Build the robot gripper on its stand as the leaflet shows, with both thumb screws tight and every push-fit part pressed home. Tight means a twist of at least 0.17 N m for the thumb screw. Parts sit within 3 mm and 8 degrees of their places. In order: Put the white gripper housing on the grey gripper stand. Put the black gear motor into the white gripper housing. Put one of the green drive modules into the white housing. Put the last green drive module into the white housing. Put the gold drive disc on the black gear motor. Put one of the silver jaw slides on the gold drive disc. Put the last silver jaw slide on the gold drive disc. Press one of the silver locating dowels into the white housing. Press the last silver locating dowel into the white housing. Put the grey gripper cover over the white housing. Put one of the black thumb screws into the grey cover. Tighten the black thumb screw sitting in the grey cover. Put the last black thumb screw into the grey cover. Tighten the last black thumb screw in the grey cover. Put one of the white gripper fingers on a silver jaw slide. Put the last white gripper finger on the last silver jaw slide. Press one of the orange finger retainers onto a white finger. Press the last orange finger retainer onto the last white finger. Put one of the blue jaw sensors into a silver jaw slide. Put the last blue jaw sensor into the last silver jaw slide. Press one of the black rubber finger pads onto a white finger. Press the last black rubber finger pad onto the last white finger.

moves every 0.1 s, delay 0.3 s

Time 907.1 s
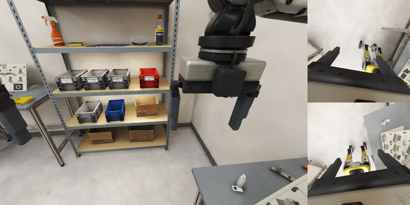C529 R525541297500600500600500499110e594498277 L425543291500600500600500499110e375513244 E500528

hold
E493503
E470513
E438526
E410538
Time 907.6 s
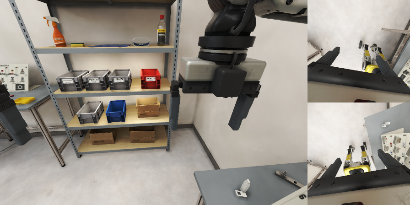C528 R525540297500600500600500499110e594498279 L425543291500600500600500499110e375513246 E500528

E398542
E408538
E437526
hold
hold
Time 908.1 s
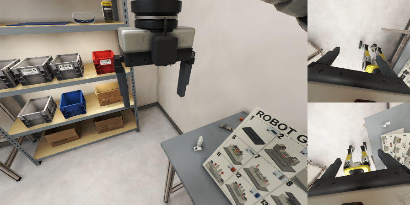C538 R497537303500600500593500536110e568495311 L406539260500600500593500536110e377510199 E478537

hold
hold
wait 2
R506504507500505500500
R514508516500512500500
R524514528500520500500
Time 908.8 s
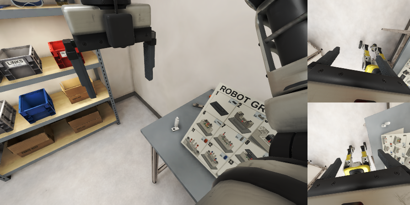C541 R485535302500600500586500551110e553493322 L402538245500600500586500551110e383508180 E469541

R531520537500525500500
R536524543500527500500e541522499
R539525545500527500500e542522495
R540525546500527500500e539523493
R540525546500527499470
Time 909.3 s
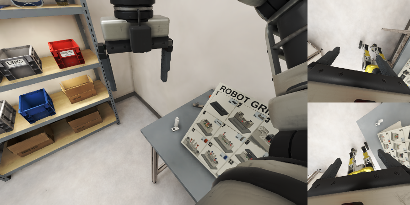C541 R494541313500600500597500526110e565499323 L402538245500600500586500551110e383508180 E469541

R541525545500527499500
R543526543501527500500
R545526540501527500500
R547526539501527499500
R549526536501527499500
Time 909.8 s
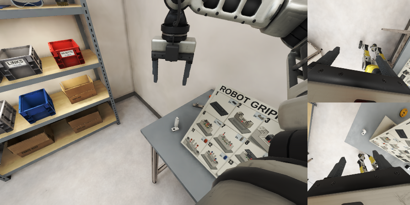C542 R516555337500600499597500475080e585512319 L402538245500600500586500551110e383508180 E469541

R550526534500528500500
R552526531500530500500
R554526528501532499500
R556526524501534499500
R557526520501534500500
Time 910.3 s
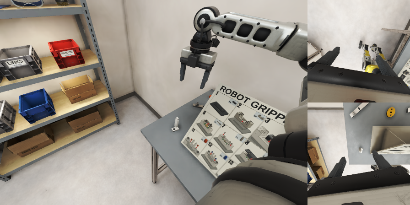C542 R542570357499600499571500430080e598524312 L402538245500600500586500551110e383508180 E469541

R558525517501534500500
R559525515500534499500
R559525513500534499500
R559525512501534500500
R559525511501534500500
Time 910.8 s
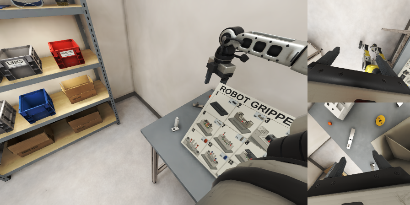C541 R577585370499600500510500400080e605531303 L402538245500600500586500551110e383508180 E469541

R557524511500533500500
R550523511500529499500
R541521509501524499500
R526519507501516500500
R513516504501509500500
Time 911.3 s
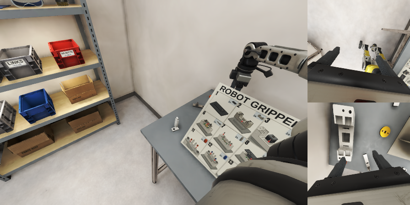C541 R606598375499600499454499411080e605532304 L402538245500600500586500551110e383508180 E469541

R504509503
R501503501
hold
hold
hold
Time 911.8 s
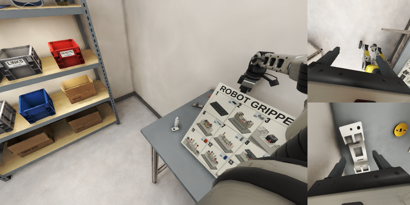C542 R619607377500600500431500427080e600534310 L402538245500600500586500551110e383508180 E469541

hold
R499500501
hold
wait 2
R499512501
R499523501
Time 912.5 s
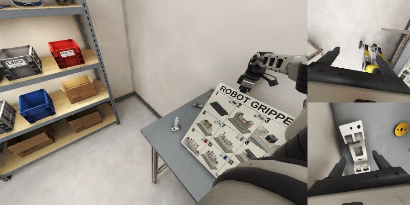C542 R619607378500600500432500427080e599534310 L402538245500600500586500551110e383508180 E469541

R500526501
R501523500
R500520500
R499517500
R500513500
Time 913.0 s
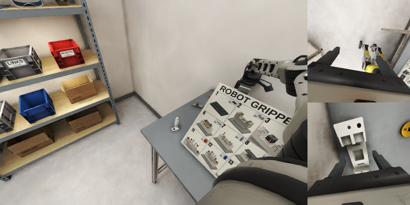C542 R619616378500600500432500427080e596537313 L402538245500600500586500551110e383508180 E469541

R500509501
hold
R500501500
hold
R500500500500500500460
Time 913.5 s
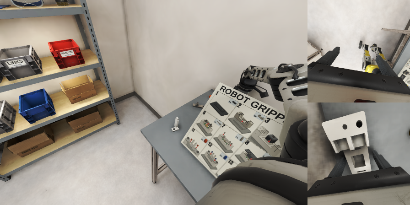C541 R618623378500600500432500427080e592543316 L402538245500600500586500551110e383508180 E469541

R500500500500500500460
R500500500500500500460
R500500500500500500490
R500500500500500500490
R500500500500500500490
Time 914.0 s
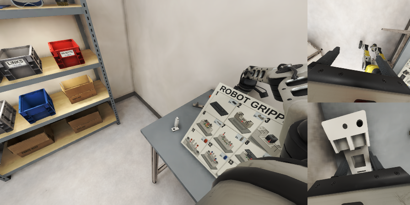C541 R619623378500600500432500427056e592543316 L402538245500600500586500551110e383508180 E469541

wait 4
R500492499
R498482499
R493470496
R485463491
R478467487
R474476485
R477485488
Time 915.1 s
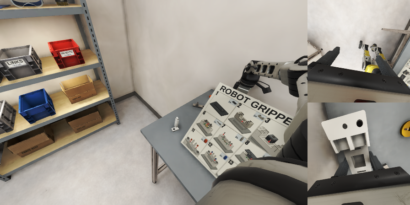C542 R616614377500600500432500427056e597537312 L402538245500600500586500551110e383508180 E469541

R484490491
R492495495
R497498499
hold
hold
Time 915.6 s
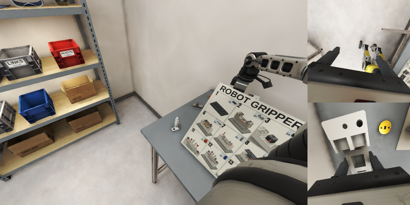C542 R606605371500600500432500427056e607533300 L402538245500600500586500551110e383508180 E469541

hold
B501500494
B501500484
B500500472
R501499499500501500500 B500500461
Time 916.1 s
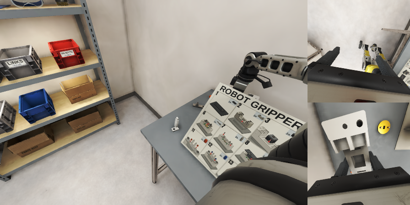C542 R605605371500600500432500427056e607533300 L402538245500600500586500551110e383508180 E469541

R502499498 L501500500 B500500451
L500500501 B500500443
B500500436
R501499499 B500500430
L500500500 B500500425
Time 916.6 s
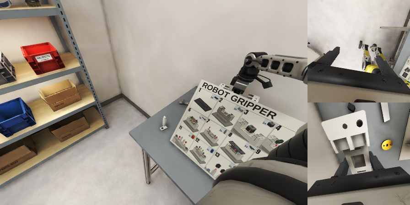C542 R606605370500600500431500427056e606533302 L402538245500600500586500551110e384508177 E469541

B500500423
B500500422
B500500424
B500500427
B500500431
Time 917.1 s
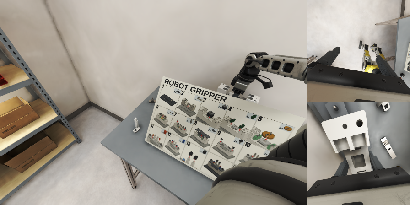C542 R606605370500600500431500427056e605533303 L402538245500600500586500551110e384508177 E469541

B500500437
B500500445
R499498500 B500500455
R499498501 B500500465
L499500499 B500500476
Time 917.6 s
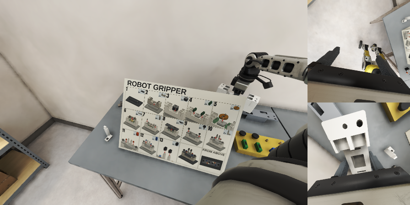C542 R606605370500600500431500427056e606533302 L402538245500600500586500551110e384508178 E469541

R499499500 B500500487
R498499500 L500500498
hold
hold
R500499500
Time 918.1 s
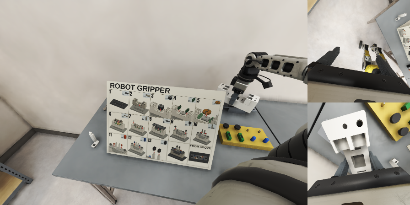C542 R606605370500600500431500427056e608533300 L402538245500600500586500551110e383508180 E469541

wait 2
R493498503500511500500
R486497507500523500500
R482497510500530500500
R482497511500532500500
R480497511500533500500
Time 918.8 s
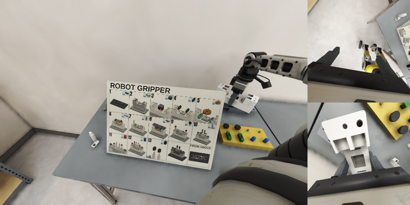C542 R604605371500600500427500432056e607533301 L402538245500600500586500551110e383508180 E469541

R480498511500533500500
R481498511500534500500
R481497511500534500500
R480497511500533500500
R480497511500533500500
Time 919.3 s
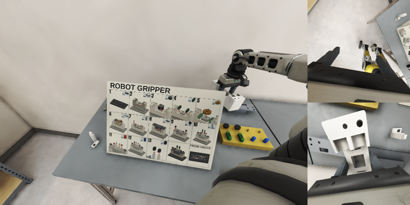C542 R594604377500600500401500485056e602533307 L402538245500600500586500551110e383508180 E469541

R480498511500534500500
R480498510500534500500e487497512
R480497510500533500500e487496513
R481497511501533500500e486498512
R481498511500534500500e485499512
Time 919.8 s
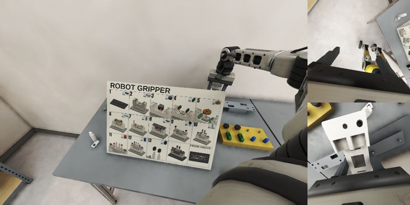C542 R584603383500600500412500548056e596533314 L402538245500600500586500551110e383508180 E469541

R480499511500534500500
R480500511500533500500
R480502511500533500500
R481507511500534500500
R482512510500532500500
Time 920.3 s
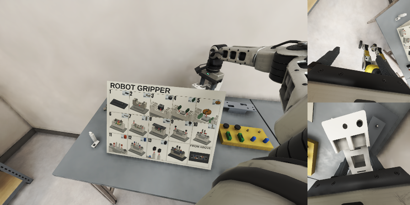C542 R573603389500600500458500591056e587532320 L402538245500600500586500551110e383508180 E469541

R488515507500522500500
R494514503501511500500
R498508501501504500500
R500502500
hold
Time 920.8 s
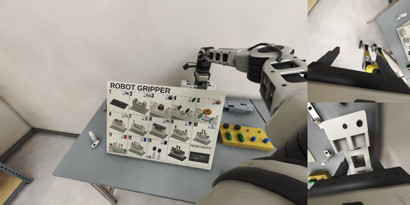C542 R564608395500600500513500599056e577535326 L402538245500600500586500551110e383508180 E469541

hold
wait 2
R501498499
R501498499500501500500
hold
hold
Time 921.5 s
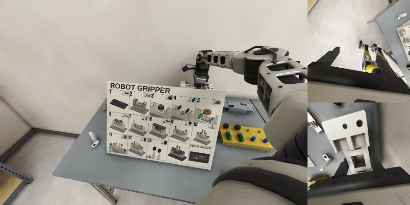C542 R563611395500600500517500599056e576536326 L402538245500600500586500551110e383508180 E469541

hold
R498500500
R498502500500499499500
R498504500
R499504500
R500504500
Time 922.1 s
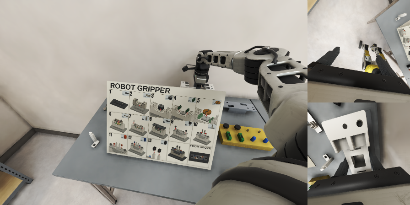C542 R563611395500600500518500598056e576536326 L402538245500600500586500551110e383508180 E469541

R500505500
R500505500
R500504500
R500502500
hold
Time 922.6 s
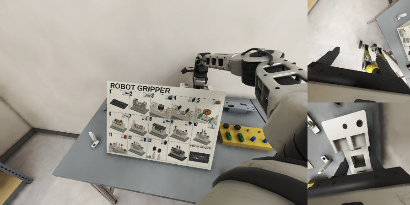C542 R563614395501600500517500599056e575538327 L402538245500600500586500551110e383508180 E469541

hold
R500499500500500500512
hold
hold
hold
hold
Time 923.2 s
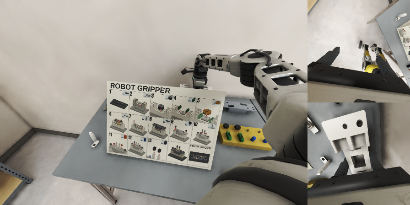C542 R563615395500600500517500599067e574538327 L402538245500600500586500551110e383508180 E469541

hold
R500488499
R500474500
R500464500
R500460499
R501462500
R500470500
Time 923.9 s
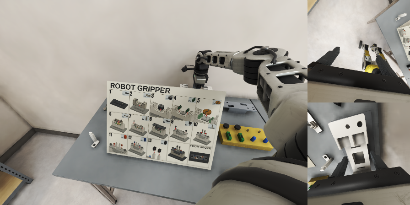C542 R563609395501600500517499599068e576536326 L402538245500600500586500551110e383508180 E469541

R500483500
hold
hold
hold
hold
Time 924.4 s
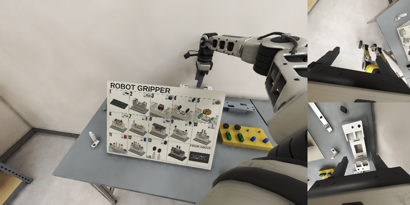C541 R563592395501600500517499599068e579529325 L402538245500600500586500551110e383508180 E469541

hold
R499501500
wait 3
B500500497
B500500488
B500500475
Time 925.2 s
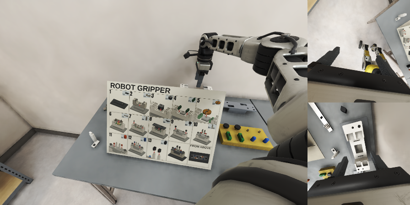C541 R563592395501600500517500599068e579529325 L402538245500600500586500551110e383508180 E469541

R502500500 B500500462
L501500501 B500500450
R502500500 B500500440
B500500433
B500500428
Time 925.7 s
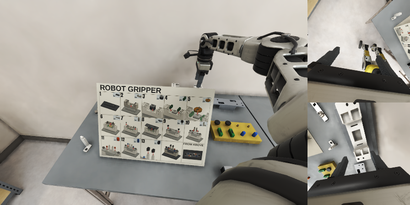C541 R563592395501600500517500599068e577529326 L402538245500600500586500551110e384508178 E469541

L500500501 B500500426
B500500426
B500500428
R500500499 B500500433
B500500440
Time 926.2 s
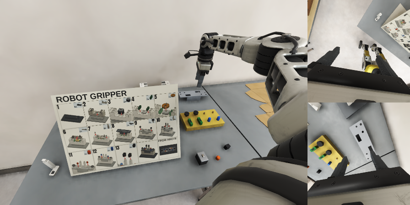C542 R563592395501600500517500599068e576529327 L402538245500600500586500551110e384508177 E469541

R500500500 L500500499 B500500449
B500500460
R498500500 B500500473
L499500499 B500500487
R498500501
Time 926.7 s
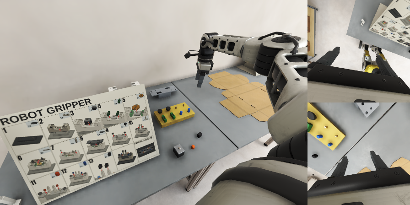C542 R563593395500600500517500599068e578529326 L402538245500600500586500551110e384508178 E469541

hold
hold
hold
R496502491500493500500
R491503481500485500500
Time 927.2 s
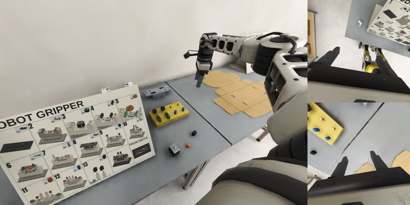C541 R563592395500600500517500599068e579529325 L402538245500600500586500551110e383508180 E469541

R485505470500476500500
R481507461500469500500
R479508456500466500500
R479508456499465500482
R479509456499465500500
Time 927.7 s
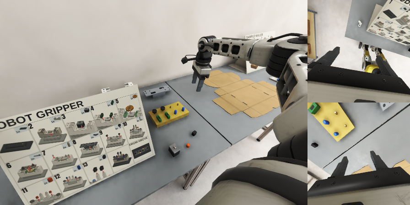C541 R558594385501600501489499599068e586529321 L402538245500600500586500551110e383508180 E469541

R479509455499466500500
R478509452499466501500
R476510451499467501500
R477510452499467500500
R478509455499466500500
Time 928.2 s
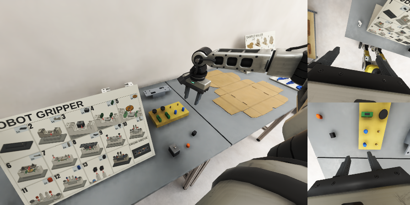C542 R546599361501600501431500573050e597530313 L402538245500600500586500551110e383508180 E469541

R479508456500465500500
R479508456500465500500e496499505
R479509455499465500500e492499509
R479509456499466500500e488500511
R481510459499468500500e485502513
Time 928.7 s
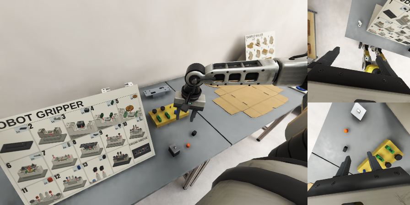C542 R534604336500600501401500516050e599532310 L402538245500600500586500551110e383508180 E469541

R483512463500471500500
R488514474500479500500
R493513486499488500500
R497508494499495500500
hold
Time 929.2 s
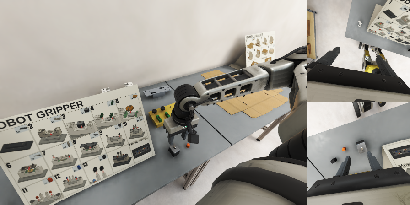C541 R523610313500600501411501455050e591533318 L402538245500600500586500551110e383508180 E469541

hold
hold
R500507500
R500513500500501501500
R500514500
R500512500
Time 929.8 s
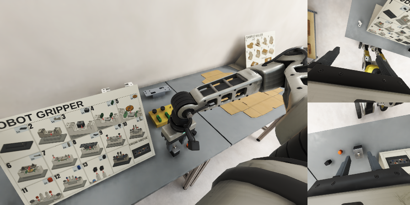C541 R522612311500600500413500451050e590534319 L402538245500600500586500551110e383508180 E469541

R500509500
R500506500
R500503500
hold
hold
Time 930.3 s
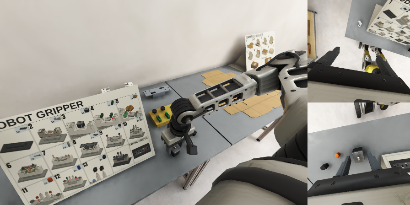C542 R522619311500600500412500452050e588536320 L402538245500600500586500551110e383508180 E469541

R500500500500500500460
R500500500500500500460
R500500500500500500464
hold
hold
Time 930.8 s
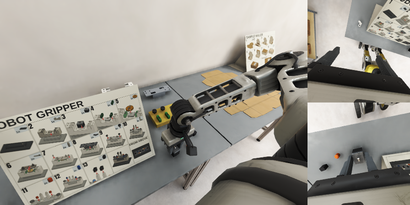C541 R522620311500600500412500452030e588536320 L402538245500600500586500551110e383508180 E469541

hold
R500489500
R500476500
R500465500
R500459500e508485495
R500454500
R500452500
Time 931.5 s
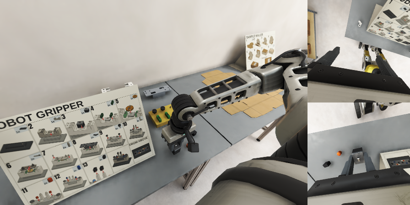C542 R522613311499600500412499452030e590535319 L402538245500600500586500551110e383508180 E469541

R500453499
R500456500
R500464500
R500473500
R500485500
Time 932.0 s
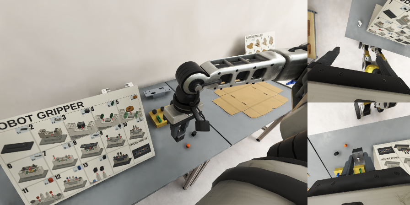C542 R522586311499600500412500452030e594527315 L402539245500600500586500551110e383509180 E469541

hold
hold
hold
B500500504
B500500513
B500500527
